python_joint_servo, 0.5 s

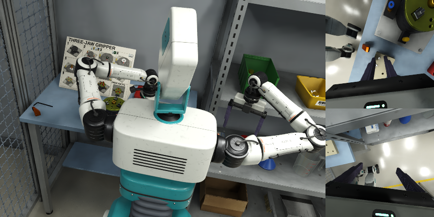R joints 107 72 -83 121 -73 108 -109, 349 -320 182, 0 0 -100, -34 -94 0, 128. L joints 103 31 -107 100 -81 78 8, 455 123 47, 0 0 -100, 85 52 0, 31. Torso joints 345. Base. Camera -704 -26 969, 81 5 -58, 15 -98 12
right.servo_j([1.873, 1.261, -1.447, 2.106, -1.268, 1.876, -1.900])
right.gripper.move(0.128)
left.servo_j([1.795, 0.540, -1.869, 1.750, -1.412, 1.365, 0.142])
left.gripper.move(0.031)
torso.move(0.345)
base.move(0.000, 0.000, 0.000)

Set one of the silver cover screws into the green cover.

left.servo_j([1.777, 0.545, -1.879, 1.755, -1.433, 1.345, 0.144])
left.gripper.move(0.025)
